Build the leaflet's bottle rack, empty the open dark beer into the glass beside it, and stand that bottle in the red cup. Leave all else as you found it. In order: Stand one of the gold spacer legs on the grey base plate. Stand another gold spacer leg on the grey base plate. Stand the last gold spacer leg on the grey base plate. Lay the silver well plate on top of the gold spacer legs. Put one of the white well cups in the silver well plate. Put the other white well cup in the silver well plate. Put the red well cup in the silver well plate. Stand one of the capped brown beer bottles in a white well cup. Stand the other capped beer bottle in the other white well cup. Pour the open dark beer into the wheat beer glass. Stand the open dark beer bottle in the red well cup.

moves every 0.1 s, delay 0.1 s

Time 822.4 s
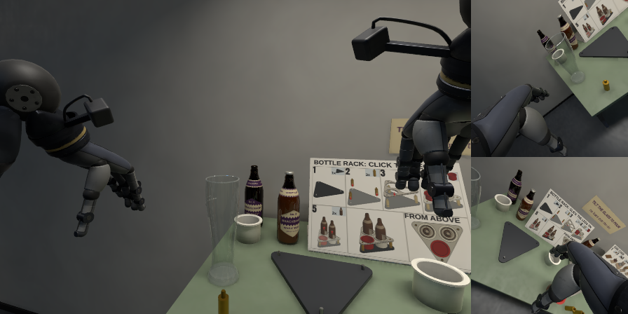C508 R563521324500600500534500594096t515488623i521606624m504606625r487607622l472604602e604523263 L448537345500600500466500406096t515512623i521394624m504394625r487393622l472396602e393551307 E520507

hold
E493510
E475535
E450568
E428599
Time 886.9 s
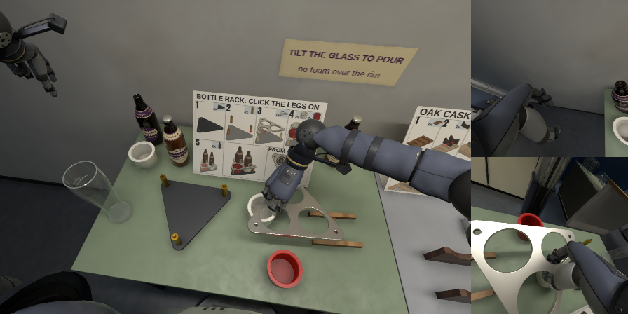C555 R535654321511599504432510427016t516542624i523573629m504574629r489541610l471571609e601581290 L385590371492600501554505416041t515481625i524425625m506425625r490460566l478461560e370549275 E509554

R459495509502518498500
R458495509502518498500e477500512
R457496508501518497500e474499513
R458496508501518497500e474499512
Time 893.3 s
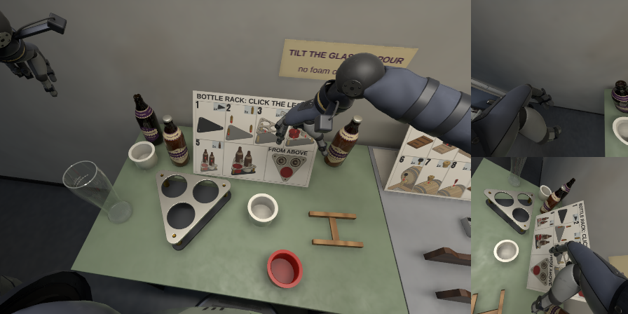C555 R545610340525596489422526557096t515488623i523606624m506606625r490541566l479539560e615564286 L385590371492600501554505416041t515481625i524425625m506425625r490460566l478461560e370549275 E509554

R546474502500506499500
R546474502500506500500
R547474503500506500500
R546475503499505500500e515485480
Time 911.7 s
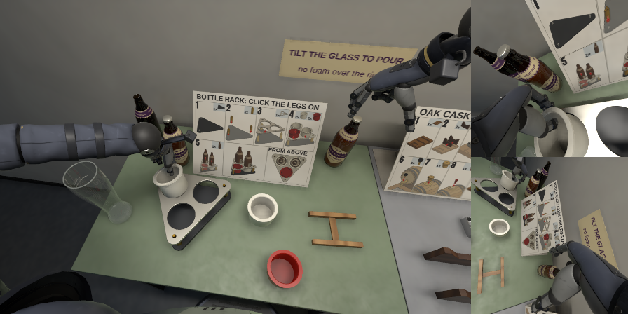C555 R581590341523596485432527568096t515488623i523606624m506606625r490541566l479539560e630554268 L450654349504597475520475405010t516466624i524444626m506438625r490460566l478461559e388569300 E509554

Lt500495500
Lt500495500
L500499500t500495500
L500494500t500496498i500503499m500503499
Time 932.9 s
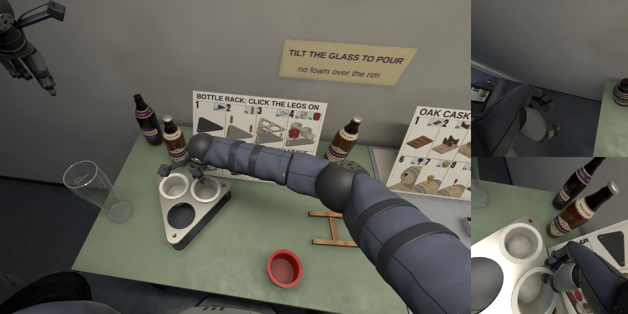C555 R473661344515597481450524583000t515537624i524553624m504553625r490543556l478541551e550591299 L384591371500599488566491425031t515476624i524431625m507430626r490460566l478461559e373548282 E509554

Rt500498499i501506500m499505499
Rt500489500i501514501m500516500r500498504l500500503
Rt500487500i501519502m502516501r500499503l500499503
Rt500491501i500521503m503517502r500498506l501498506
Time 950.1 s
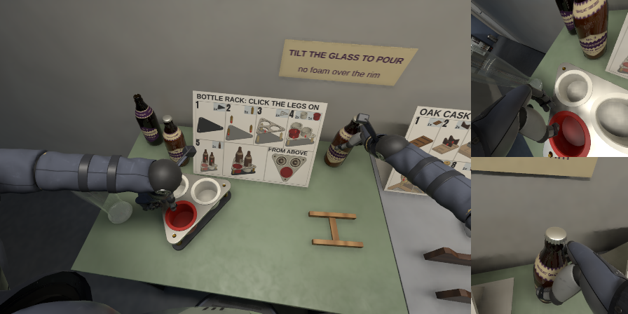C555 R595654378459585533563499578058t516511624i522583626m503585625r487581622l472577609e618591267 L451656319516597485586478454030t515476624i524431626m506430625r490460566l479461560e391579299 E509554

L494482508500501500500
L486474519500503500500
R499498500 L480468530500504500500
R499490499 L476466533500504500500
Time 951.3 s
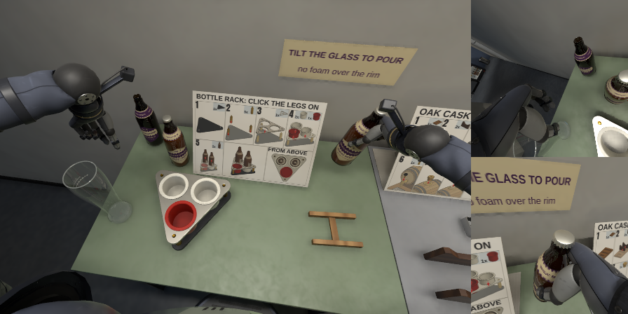C555 R590628360459585533561500579058t515511624i522583626m503585626r487581622l472577609e630579254 L416617349512597481574478436030t515476624i524431626m506430625r490460566l479461560e374556284 E509554

R456482475500496501500 L460469524500508500500
R450489480500495501500e496505507 L460468525500509500500
R449492483500495500500e492509513 L461468525501510500500
R451493483500496500500e489512515 L464468526501510501500
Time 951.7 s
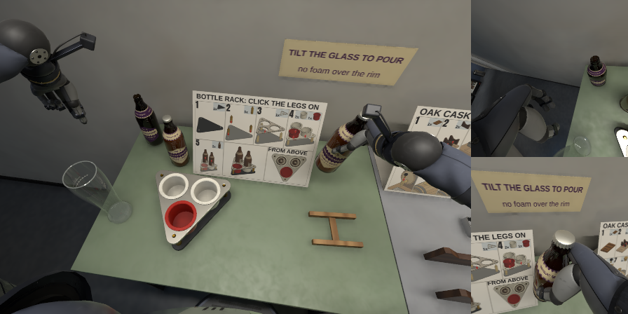C555 R572622349456585530557500582058t515511624i522583626m503585626r487581622l472577609e631578252 L399603360511597479565477427030t515476624i524431626m506430625r490460566l479461560e372552280 E509554

R452493482500496500500e488513516 L468469525501509501500
R450494482500495500500e484515520 L475476520500508500500
R447494482500495500500e479517524 L482484515500506500500
R447494481500496500500e476518525 L490492508
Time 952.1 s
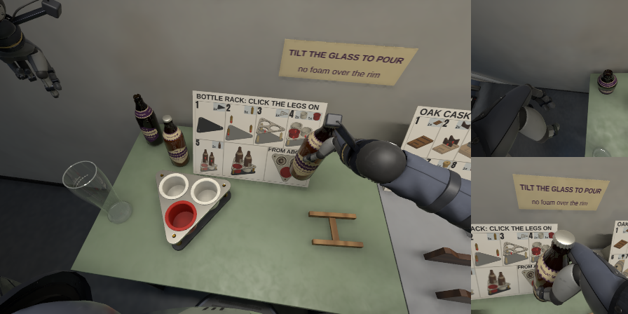C555 R549620342455585527551500586058t515511624i522583626m503585626r487581622l472577609e626584259 L386591370508597478555477419030t515476624i524431626m506430625r490460566l479461560e373550283 E509554

R448494481500496500500e473518525
R449495481500496500500e470518525 L500500498501500501500
R450495481500496500500e467517526
R451495483500496500500e465516525
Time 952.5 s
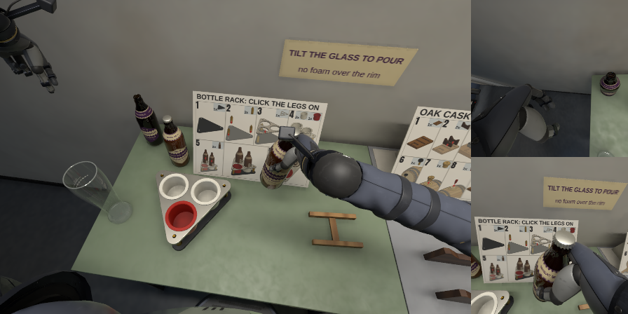C555 R527619334454585525547500589058t515511624i522583626m503585626r487581622l472577609e614593270 L385590371507597479554478418030t515476624i524431626m506430625r490460566l479461560e374550284 E509554

R450496485500495500500e461514524
R448498489500495500500e457512524
R447500493500495500500e454510523
R448503500500495500500e455507520
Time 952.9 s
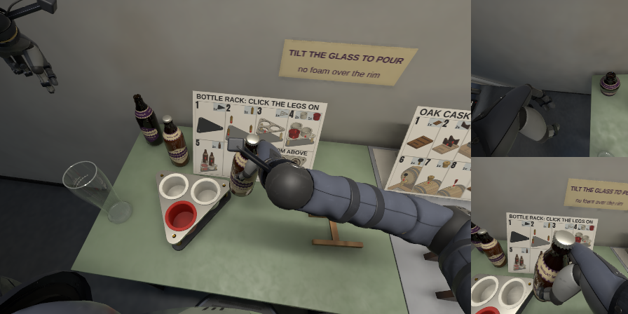C555 R504618329452585522540500592058t515511624i522583626m503585626r487581622l472577609e596600281 L385590371507597479554479418030t515476624i524431626m506430625r490460566l479461560e374550284 E509554

R450507507500496500500e457505517
R452511511500496500500e459503513
R457514512500496501500e464503509
R473517508500497501500e479504502
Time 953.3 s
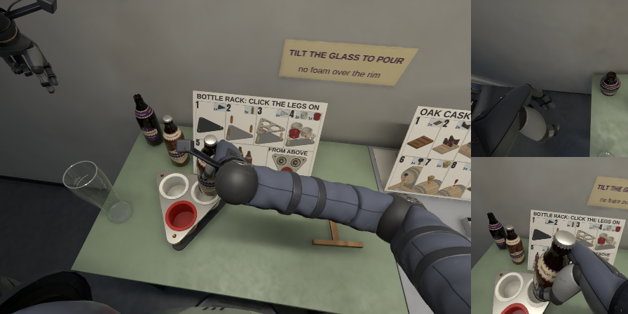C555 R482623332451585518534500594058t515511624i522583626m503585626r487581622l472577609e577602288 L385590371507598479554479418030t515476624i524431626m506430625r490460566l479461560e374550283 E509554

R490516503e492505497
R500509499e499503497
R502502498e501501499
R502498499501500500500e501499500
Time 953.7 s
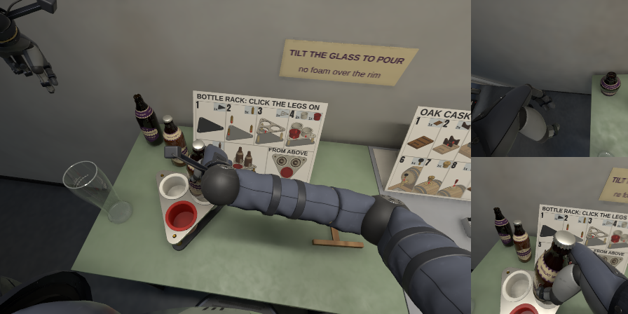C555 R476630333450585517532500595058t515511624i522583626m503585626r487581622l472577609e571604288 L385590371507597479554479418030t515476624i524431626m506430625r490460566l479461560e374550283 E509554

Re500499501
hold
R501497499
hold
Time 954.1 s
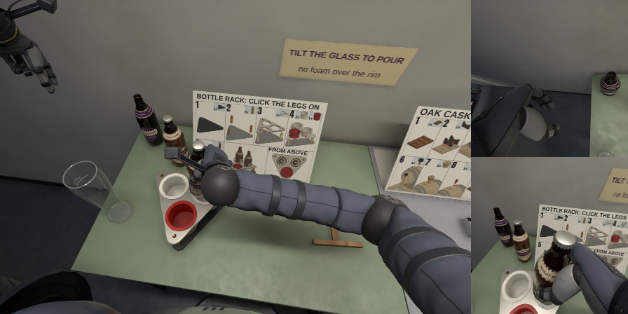C555 R476630333450585517532500595058t515511624i522583626m503585626r487581622l472577609e571604288 L385590371507597479554478419030t515476624i524431626m506430625r490460566l479461560e374550283 E509554

R501499500499500497500
R501502501498500494500t503536492i497479497m502486497r502497500
R500505502497500493500
R499509502497500494500
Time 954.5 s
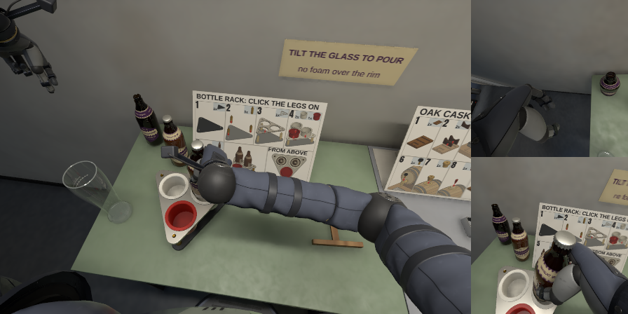C555 R477631334455588516532500595058t515511624i521583626m503585625r487581622l472577609e569603289 L385590371507597479554479418030t515476624i524431626m506430625r490460566l479461560e374550284 E509554

R499515501499500496500
R500521499e498505496
R501525498e500507494
R501526499e500507492
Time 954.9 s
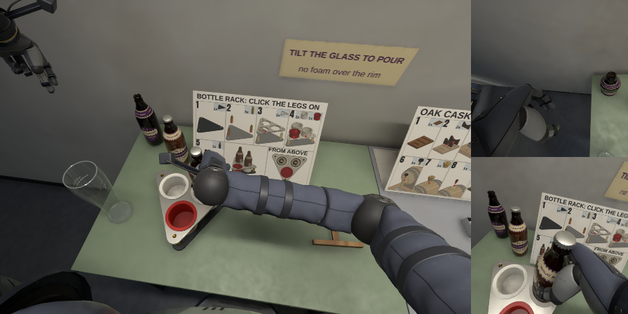C555 R476640335460590514532500595058t516511624i521583626m503585625r487581622l472577609e567604289 L385590371507597479554479418030t515476624i524431626m506430625r490460566l479461560e374550283 E509554

R501521499e500506493
R501513499e500504496
R500505499e500502499
L500499499
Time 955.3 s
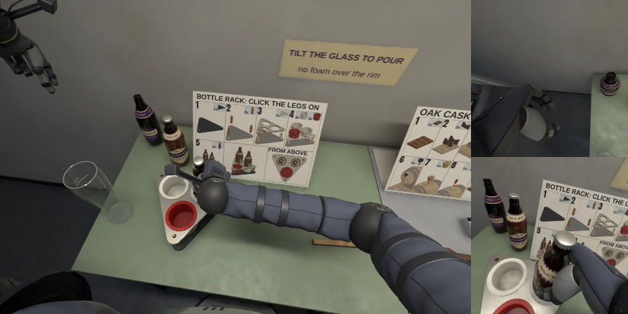C555 R476649335459590514532500595058t516511624i521583626m503585625r487581622l472577609e567607286 L385591371507597479554479418030t515476624i524431626m506430625r490460566l479461560e374550283 E509554

R501498498
hold
R500500499t502528495i498484498m502490498r501498500 L502500499
Rt500510500i499495500m501496500r500499500 L508505499502499498500
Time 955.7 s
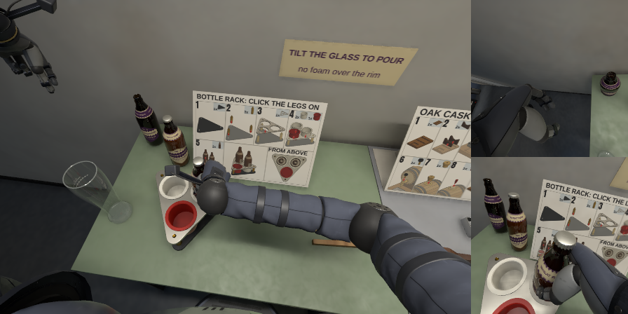C555 R476649335459590514532500595058t516511624i521583626m503585625r487581622l472577609e567608286 L385590371507597479554479419030t515476624i524431626m506430625r490460566l479461560e374550284 E509554

Rt500499500i500501500m500501500r500501500l500501500 L516512498505498497500
Rt500498500i500502500m500502500r500503500l500503500 L526519497508497495500
Rt500497500i500503500m500503500r500504500l500504500 L534525497510497493500
Rt500497500i500504500m500504500r500504500l500505500 L538529497512496492500
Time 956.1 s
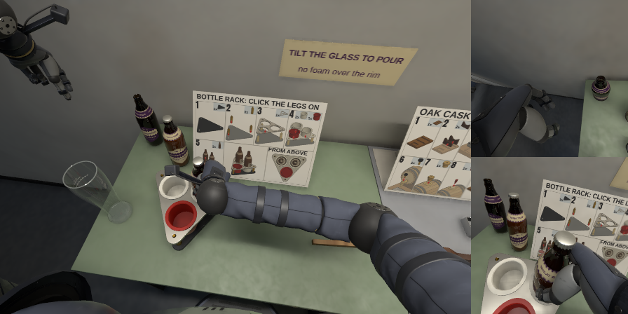C555 R476649335459590514532500595063t516508624i521585626m504587626r487583622l472579609e567608286 L394597371513598488555483419030t515476624i524431626m506430625r490460566l479461560e372551281 E509554

R501499499t500488499i500511500m500511500r500511500l501512499 L539531497513495491500
R505492499t499486500i499511501m500514500r501514500l501516497 L540533496513495491500
R509482498i500509500m500509500r501512499 L539534495512495491500e499505498
R513471496t500496500m500502500l500507497e513491506 L540535493512496491500
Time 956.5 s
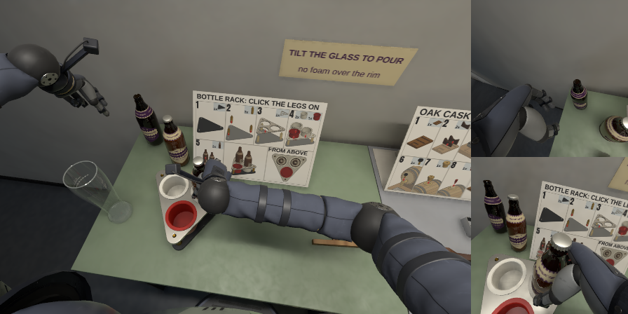C555 R477647334459590514532500595090t515495625i521598626m503600626r487597622l473594607e568607286 L411611371525596508559491420030t515476624i524431626m506430625r490460566l479461560e371554278 E509554

R517464495t500501500i500501499l499504498e516488507 L542533493513496491500
R520461495i500505498e517487507 L542532494512496491500
R523462495499501500500e518488506 L540530496511496492500
R531467497499503500500e524489502 L530524498509496494500
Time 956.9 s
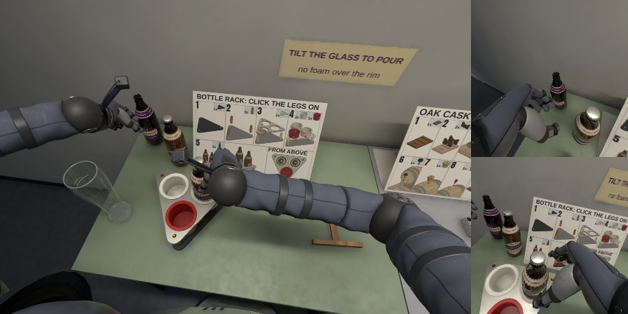C555 R485631332459590514533500594089t515494625i521597627m504600626r488600621l473597606e574603289 L430626369536589527563497422030t515476624i524431626m506430625r490460566l479461560e373559281 E509554

R540473499500505500500e531490498 L519517498506497496500
R547479501500507500500e536490493 L510508499503499497500
R551481503500508500500e538489490
R552480505500508500500e538487488
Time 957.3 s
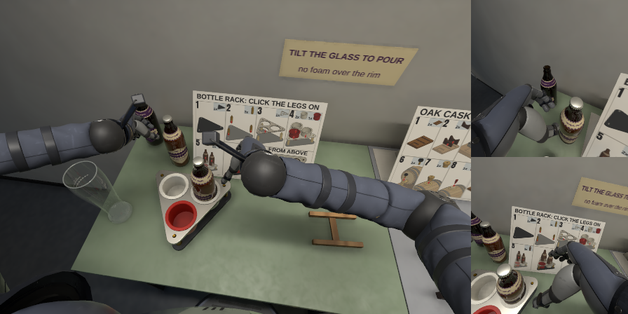C555 R503620332460590518541500591090t515494625i521597627m504600626r488600621l473597606e587598288 L437632368541585534565499424030t515476624i524431626m506430625r490460566l479461560e376565284 E509554

R553479505500508500500e537486486
R553478504500508500500e537485484 L499500500
R553478504500508499500e535483483
R553479505500508499500e535481480
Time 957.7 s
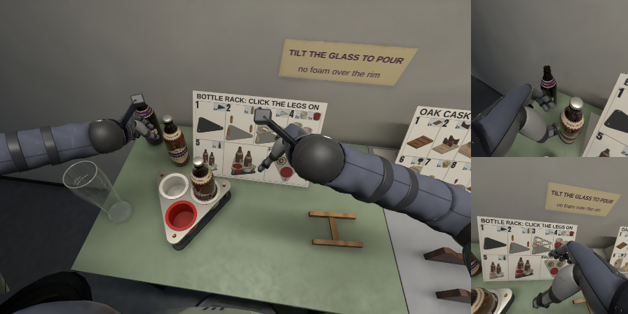C555 R527610334463590523552500586090t515494625i521597627m504600626r488600621l473597606e604592281 L437632368541585534565499424030t515476624i524431626m506430625r490460566l479461560e376565284 E509554

R553480505500508500500e534481477
R553481506499508500500e532481476
R552481506499508500500e530480475
R551480507500508500500
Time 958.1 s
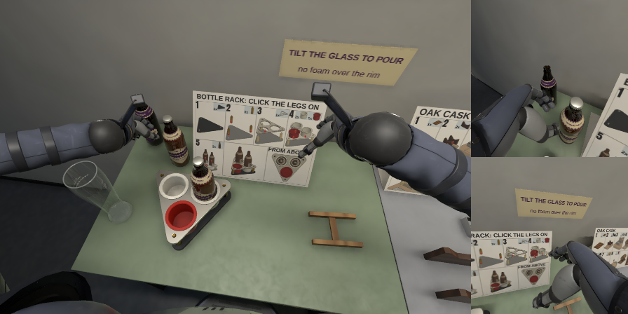C555 R550602337466590526562501579090t515494625i521597627m504600626r488600621l473597606e619584272 L437632368541585534565499424030t515476624i524431626m506430625r490460566l479461560e375565284 E509554

R550480506500508500500 L500500500
R549481505500507499500
R547484503500507499500
R537488502500506500500
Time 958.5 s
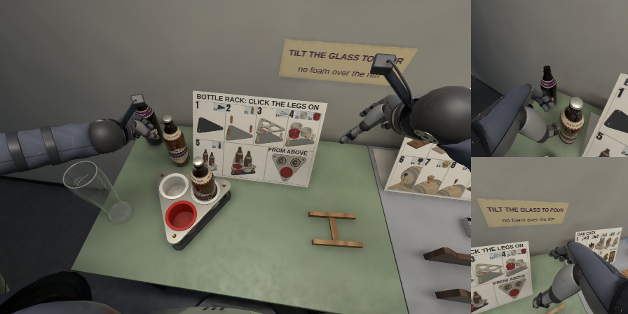C555 R572593340469590530570500571090t515494625i521597627m504600626r488600621l473597606e629576260 L437632368541585534565499424030t515476624i524431626m506430625r490460566l479461560e376565284 E509554

R525492502500504500500
R512496502
hold
R500500500500501500500
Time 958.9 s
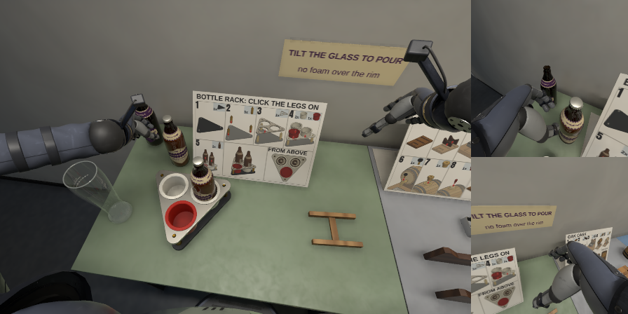C555 R582590340471590531574500568090t515494625i521597627m504600626r488600621l473597606e633572254 L437632368541585534565499424030t515476624i524431626m506430625r490460566l479461560e375565284 E509554

hold
hold
hold
hold
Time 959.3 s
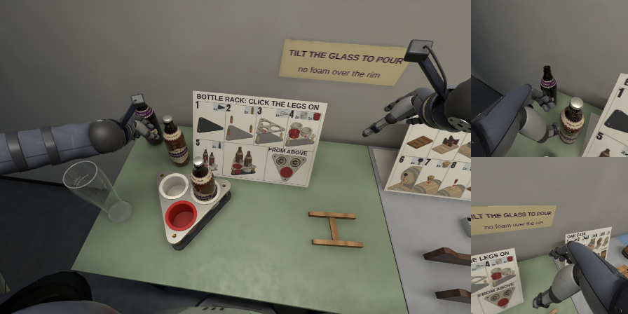C555 R582590340471590532574500567090t515494625i521597627m504600626r488600621l473597606e633572254 L437632368541585534565499424030t515476624i524431626m506430625r490460566l479461560e376565284 E509554

Lt500501500i500498500
Lt500509502i500489502m500494501r500501505l501500501
Lt500521502i499478502m499482502r499498527l501502514
Lt500530499i498470499m498471501r497471551l499490538
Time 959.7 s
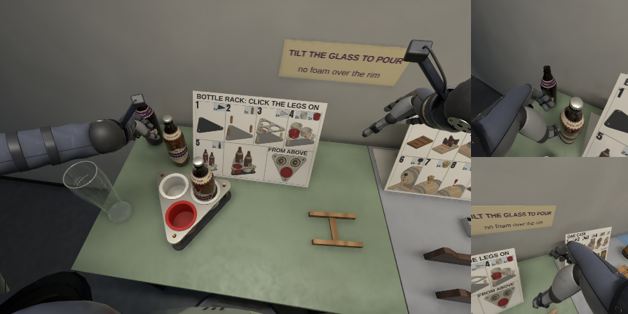C555 R582590340471590531574500567090t515494625i521597627m504600626r488600621l473597606e633572254 L437632368541585534565499424041t515481626i524423627m506427626r490461570l479461561e376565284 E509554

Lt501527497i497478497m498476500r498443548l494458546
Li498486497m498481498r499444526l492438527
Lt500507498r500466504l495450504
Lr500484498l499476494
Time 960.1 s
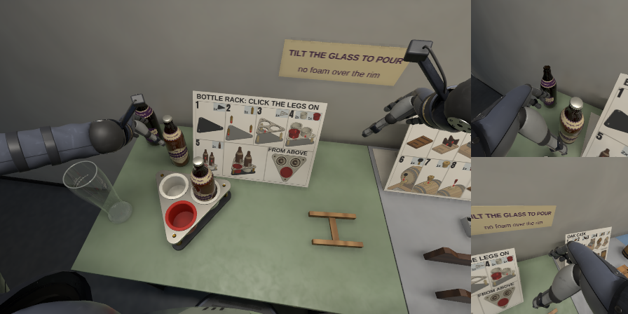C555 R582590340471590531574500567090t515494625i521597627m504600626r488600621l473597606e633572254 L437632368541585534565499424096t515511623i521396625m504397626r488406624l473412609e375565284 E509554

Lr500490498l500492496
L500500500t500494501i500504501m500502500r500500499l500498499
L503506502i500506502m500505500
L507513505r500505500
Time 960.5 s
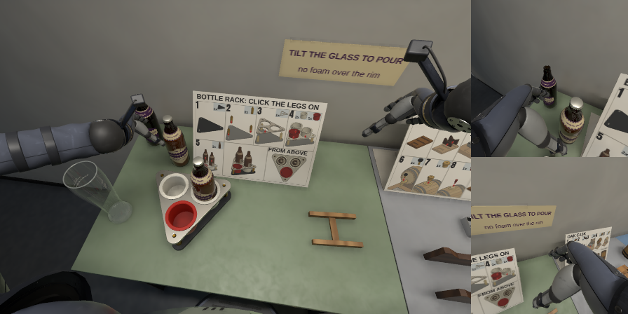C555 R582590340471590531574500567090t515494625i521597627m504600626r488600621l473597606e633572254 L437632369541585534565499424096t515508624i521397625m504395625r488397622l472398604e376565284 E509554

L510519509m500504500
L512522511500499501500i500501500l500502501
L513524510m500502500
L513524509
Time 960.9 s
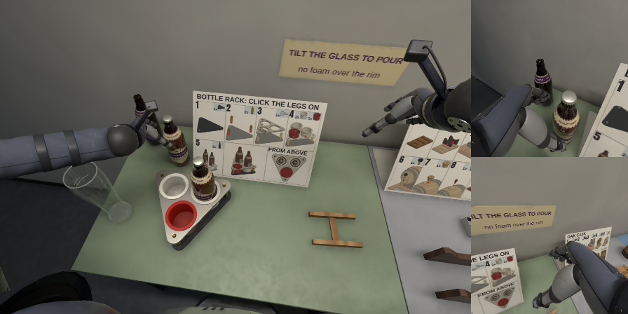C555 R582590340471590531574500567090t515494625i521597627m504600626r488600621l473597606e633572254 L442641372540585534566500425090t515506624i521401626m504400625r488400622l472400604e380570289 E509554

L513524509l500501501
L513524511501500500500
L511521510l500499500
L508516508
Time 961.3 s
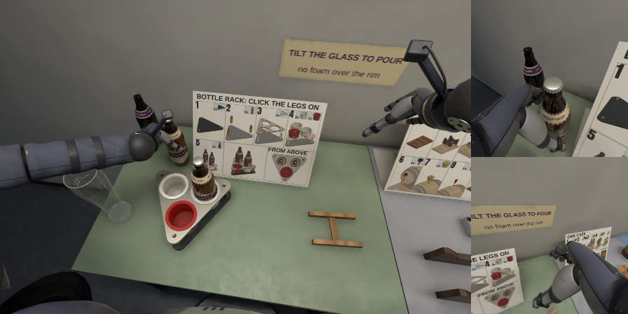C555 R582590340471590532574500567090t515494625i521597627m504600626r488600621l473597606e633572255 L448651377540585535566500425090t515506624i521400626m504401625r488400622l472401605e387578295 E509554

L505510504e507504506
Re501496500
hold
hold
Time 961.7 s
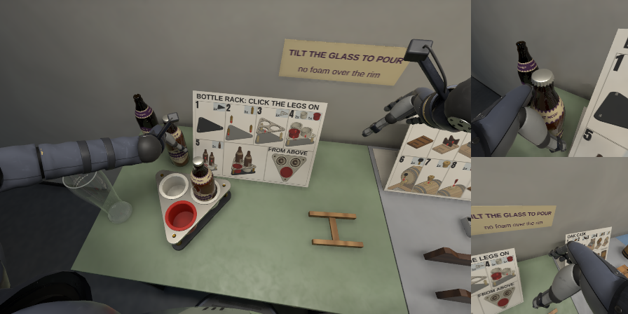C555 R582590340471590532574500567090t515494625i521597627m504600626r488600621l473597606e633571254 L449655379540585535566500425090t515506624i521400626m504401625r488400622l472401605e390580297 E509554

Lt500496501i500502500m500502500r500502500l500502501
Lt500493501i500504500m500505500r500505500l500504502
Lt500494500l500504502
Li500503500m500505500r500505500l500504502
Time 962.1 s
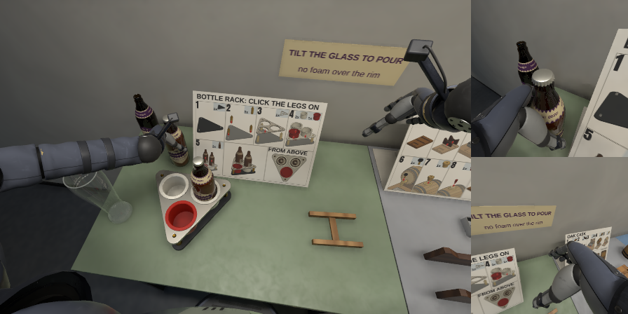C555 R582590340471590531574500567090t515494625i521597627m504600626r488600621l473597606e633571254 L449655379540585535566500425082t515501625i521404626m504404625r488404622l472404606e390580297 E509554

Lt500497500i500504500m500505500r500505500l500504502
Lt500495500m500505500r500505500l500504502
Li500503500m500505500r500505500l500505501
Lt500496500i500503500m500505500r500505500l500505501
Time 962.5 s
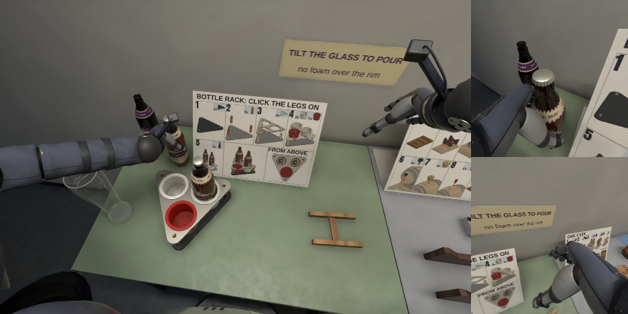C555 R582590340471590531574500567090t515494625i521597627m504600626r488600621l473597606e633571254 L449655379540585535566500425072t515496625i521408626m504410625r488410622l472409609e390580297 E509554

Lt500496500i500503500m500505500r500505500l500506500
Lt500496500i500503500m500499500r500505500l500505500
Lt500496500i500503500m500499500r500505500l500504500
Lt500501500i500503500r500505500l500505500
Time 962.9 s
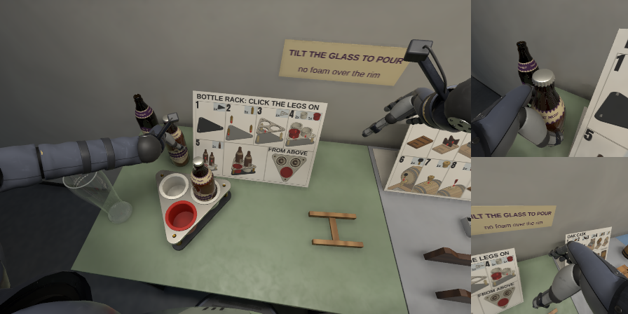C555 R582590340471590531574500567090t515494625i521597627m504600626r488600621l473597606e633571254 L449655379540585535566500425065t515492625i521412626m504412625r488416622l472417609e390580297 E509554

Li500504500r499500500l500505500
Ll500505500
Li500504500l500505500
Li500499500l500501500
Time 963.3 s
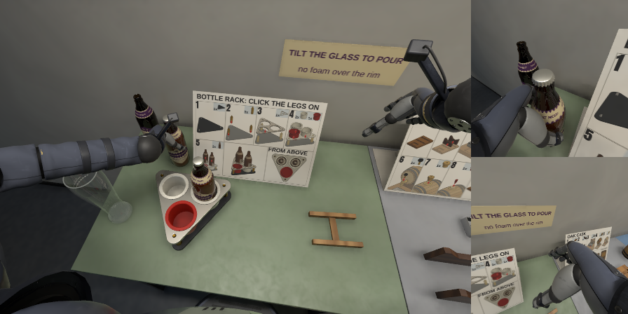C555 R582590340471590531574500567090t515494625i521597627m504600626r488600621l473597606e633571254 L449655379540585535566500425065t515493625i521415626m504411625r487417622l472423609e390580297 E509554

Lt500490500i500504500m500503500r501501500l500492500
Lt501477497i500511499m500506499r501503500
Lt502468494i500517498m500509499r501504500
Lm500509499r500505500
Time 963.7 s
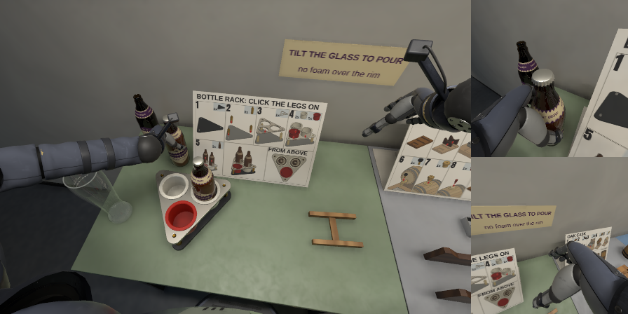C555 R582590340471590531574500567090t515494625i521597627m504600626r488600621l473597606e633571254 L449655378540585535566500425060t516489624i521416626m504412625r488417622l472417609e390580297 E509554

Lt501468493i499519497m501512498l500503500
hold
L499495500r500505499
L499488500
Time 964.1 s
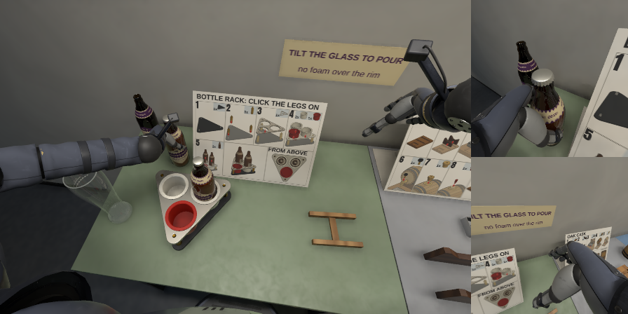C555 R582590340471590531574500567090t515494625i521597627m504600626r488600621l473597606e633571254 L449655378540585535566500425058t516489624i521417625m504413625r487417622l472419609e390580297 E509554

L500475499
L502461498
L502452490
L503452479e485478492
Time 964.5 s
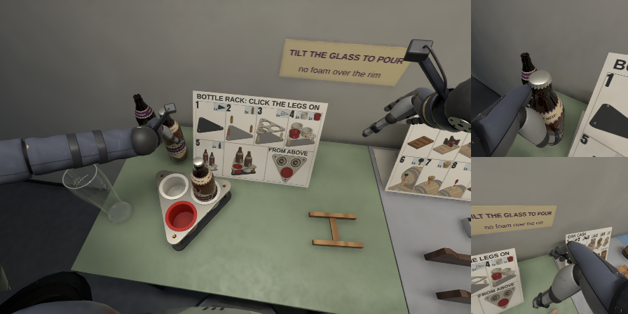C555 R582590340471590531574501567090t515494625i521597627m504600626r488600621l473597606e633571254 L450644377540585535566500425059t514489624i521417625m504413625r487417621l472419609e388576296 E509554

L502460468e484482487
L501471459t504468493e483487482
L500480453e485489481
L500485450e485490480
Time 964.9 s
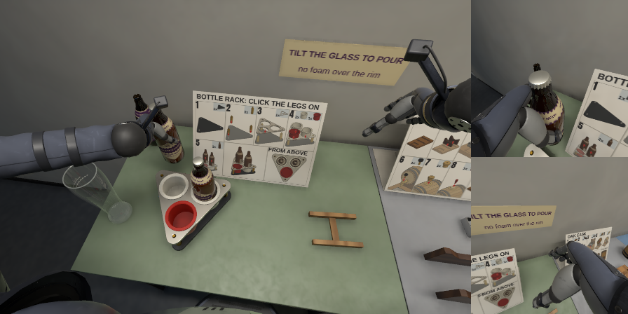C555 R582590340471590531574501567090t515494625i521597627m504600626r488600621l473597606e633571254 L450629363539585535566501425058t515489624i521417625m504413625r487417621l472419609e381569290 E509554

L502490450e488493482
L507496451e493498488
L508502462
L506511480
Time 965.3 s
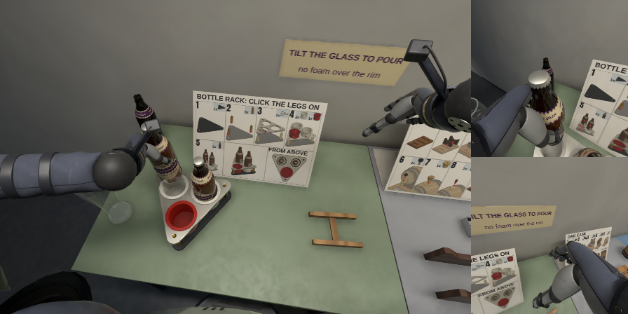C555 R582590340471590531574500567090t515494625i521597627m504600626r488600621l473597606e633571254 L452627342540585535566500425058t515489624i521417625m504413625r487417621l472419609e376566283 E509554

R500500500 L503511494
L501505499
L499500499
hold
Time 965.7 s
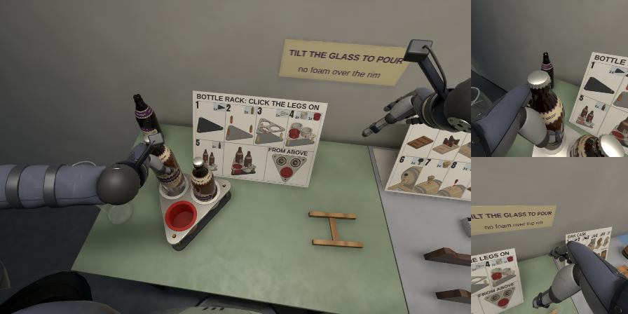C555 R582590340471590531574501567090t515494625i521597627m504600626r488600621l473597606e633571254 L453631339540585535566500425058t515489624i521417625m504413625r487418621l472419609e376569283 E509554

hold
hold
L501497499
hold
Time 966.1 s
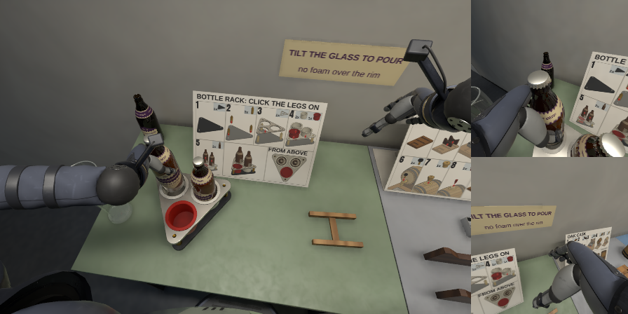C555 R582590340471590531574500567090t515494625i521597627m504600626r488600621l473597606e633571254 L453631339540585535566500425058t515489624i521417625m504413625r487418621l472419609e376569283 E509554

hold
hold
hold
L501501499498500502500
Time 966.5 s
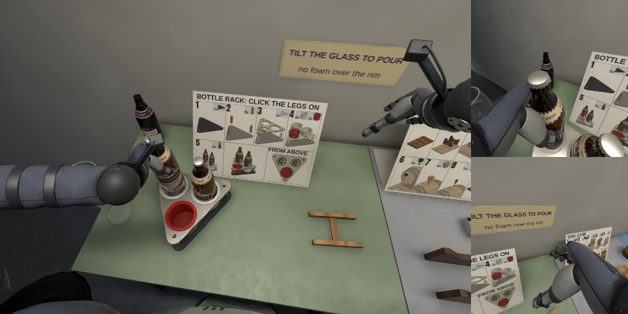C555 R582590340471590531574501567090t515494625i521597627m504600626r488600621l473597606e633571254 L453631339540585535566500425058t515489624i521417625m504413625r487418621l472419609e376569283 E509554

L502505500497500504500
L501508501498500503500
L500511501
L500517499
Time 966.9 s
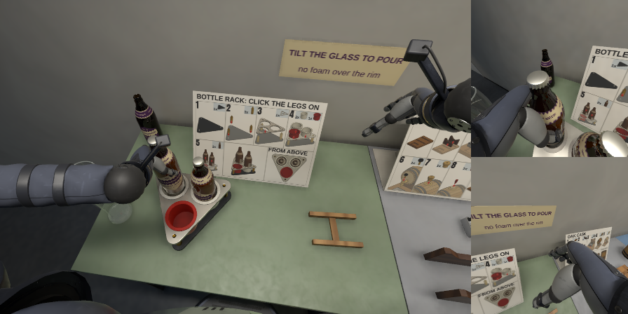C555 R582590340471590531574501567090t515494625i521597627m504600626r488600621l473597606e633571254 L453635340537587532566500425058t515489624i521417625m504413625r487418621l472419609e378571285 E509554

L500522498
L500525498
L499523498
L500517498e505506503
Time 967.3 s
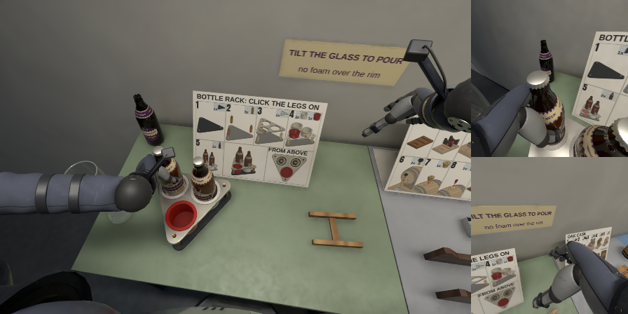C555 R582590340471590531574500567090t515494625i521597627m504600626r488600621l473597606e633571254 L453646340537587532566500425058t515489624i521417625m504413625r487418621l472419609e380575286 E509554

L500511499
L501503500
hold
hold
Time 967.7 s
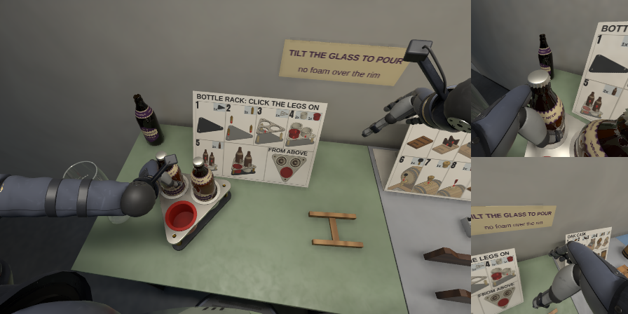C555 R582590340471590531574500567090t515494625i521597627m504600626r488600621l473597606e633571254 L453650340537587533566501425058t516489624i521417625m504413625r487418621l472419609e381578287 E509554

L500500499499500500500
hold
hold
L500501499t501475496i499514499m500508499r501504500
